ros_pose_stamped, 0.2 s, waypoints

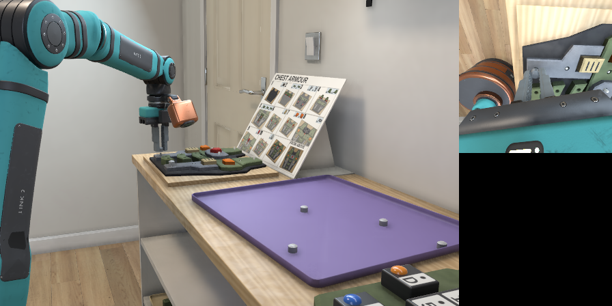R 364 660 60, 0 0 -100, 88 47 0, 15. Base. Camera 372 -739 333, 14 97 -21, 99 -14 0
pose: {position: {x: 0.3640, y: 0.6595, z: 0.0598}, orientation: {x: 0.516, y: 0.857, z: -0.001, w: 0.000}}
gripper: {position: 0.0152}
base: {forward: 0.0000, left: 0.0000, turn_left: 0.000}

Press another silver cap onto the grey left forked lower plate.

pose: {position: {x: 0.3638, y: 0.6596, z: 0.0543}, orientation: {x: 0.516, y: 0.857, z: 0.000, w: 0.000}}
gripper: {position: 0.0070}
base: {forward: 0.0001, left: 0.0002, turn_left: 0.000}
